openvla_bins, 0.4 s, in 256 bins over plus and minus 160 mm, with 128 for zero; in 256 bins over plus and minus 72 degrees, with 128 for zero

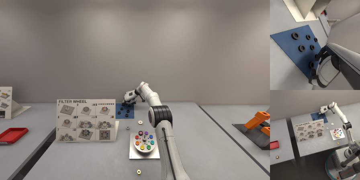R -61 158 997, -5 62 78, -99 6 -11, 21, tips 24 37 155, 24 97 157, 9 62 106, -14 57 94, -30 55 85. Base. Camera 629, 0 -88 -47

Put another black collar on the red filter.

127 135 133 128 128 128 39 128 128 128 128 128 128 128 128 128 128 128 128 128 128 128 128 128 128
